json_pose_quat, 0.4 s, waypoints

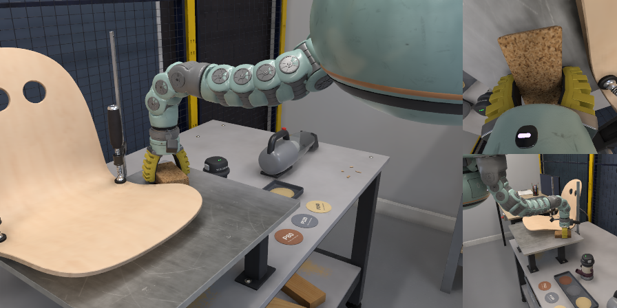R 472 341 195, -1 1 -100, -29 96 1, 59. Camera -492 372 631, 91 -18 -37, -19 -98 1
{"arm": {"position": [0.472, 0.341, 0.195], "rotation": [0.005, 0.148, -0.989, -0.005], "gripper": 0.059}}

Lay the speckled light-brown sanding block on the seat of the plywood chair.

{"arm": {"position": [0.473, 0.341, 0.203], "gripper": 0.049}}
